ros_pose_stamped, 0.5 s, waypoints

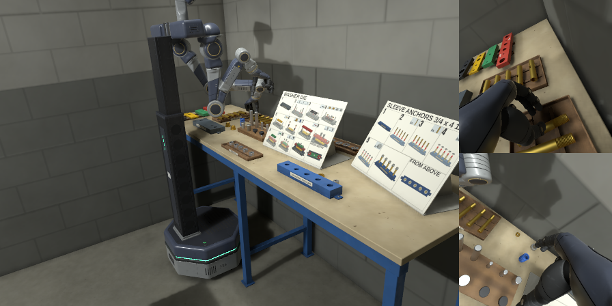R 326 -277 252, 0 0 -100, 100 0 0, 96, tips 15 -12 123, 23 106 124, 6 106 125, -10 41 66, -21 39 60. L 497 80 42, 17 4 -98, 22 -98 0, 18, tips 15 -31 124, 23 -64 125, 6 -63 124, -10 -40 66, -21 -39 59. Base. Camera -663 -1770 595, 42 83 -35, 87 -48 -8
right_pose: {position: {x: 0.3259, y: -0.2769, z: 0.2520}, orientation: {x: -0.707, y: -0.707, z: 0.000, w: 0.001}}
right_gripper: {position: 0.0960}
right_thumb: {thumb_x: 0.0150, thumb_y: -0.0123, thumb_z: 0.1230}
right_index: {index_x: 0.0232, index_y: 0.1055, index_z: 0.1243}
right_middle: {middle_x: 0.0059, middle_y: 0.1061, middle_z: 0.1253}
right_ring: {ring_x: -0.0097, ring_y: 0.0405, ring_z: 0.0665}
right_little: {little_x: -0.0211, little_y: 0.0392, little_z: 0.0600}
left_pose: {position: {x: 0.4970, y: 0.0800, z: 0.0421}, orientation: {x: -0.990, y: -0.108, z: -0.088, w: 0.010}}
left_gripper: {position: 0.0178}
left_thumb: {thumb_x: 0.0152, thumb_y: -0.0308, thumb_z: 0.1237}
left_index: {index_x: 0.0235, index_y: -0.0639, index_z: 0.1246}
left_middle: {middle_x: 0.0061, middle_y: -0.0634, middle_z: 0.1245}
left_ring: {ring_x: -0.0097, ring_y: -0.0401, ring_z: 0.0656}
left_little: {little_x: -0.0212, little_y: -0.0392, little_z: 0.0591}
base: {forward: 0.0000, left: 0.0000, turn_left: 0.000}

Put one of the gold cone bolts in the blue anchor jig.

right_pose: {position: {x: 0.3260, y: -0.2772, z: 0.2519}, orientation: {x: -0.707, y: -0.707, z: 0.000, w: 0.001}}
right_thumb: {thumb_x: 0.0149, thumb_y: -0.0119, thumb_z: 0.1231}
right_index: {index_x: 0.0231, index_y: 0.1056, index_z: 0.1243}
right_middle: {middle_x: 0.0059, middle_y: 0.1062, middle_z: 0.1253}
right_ring: {ring_x: -0.0097, ring_y: 0.0406, ring_z: 0.0665}
right_little: {little_x: -0.0206, little_y: 0.0391, little_z: 0.0601}
left_pose: {position: {x: 0.4969, y: 0.0680, z: 0.0411}, orientation: {x: -0.992, y: -0.109, z: -0.069, w: 0.009}}
left_gripper: {position: 0.0184}
left_thumb: {thumb_x: 0.0152, thumb_y: -0.0304, thumb_z: 0.1241}
left_index: {index_x: 0.0235, index_y: -0.0640, index_z: 0.1249}
left_middle: {middle_x: 0.0061, middle_y: -0.0633, middle_z: 0.1244}
left_ring: {ring_x: -0.0097, ring_y: -0.0401, ring_z: 0.0661}
left_little: {little_x: -0.0213, little_y: -0.0392, little_z: 0.0601}
base: {forward: -0.0001, left: 0.0000, turn_left: 0.000}
